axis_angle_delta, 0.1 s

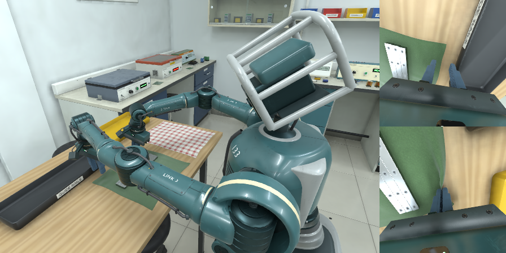R 606 -112 15, 20 0 -98, 98 -3 20, 3. L 641 71 38, 1 -9 -100, 100 -2 1, 33. Base. Camera 29 546 578, 37 -81 -46, -91 -42 0

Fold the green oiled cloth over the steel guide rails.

right position: -0.1 0.0 -0.8; rotation: -0.27 0.96 0.06 0.5; gripper: 0.5
left position: 0.1 -0.1 -0.2
base: 0.0 0.0 0.0
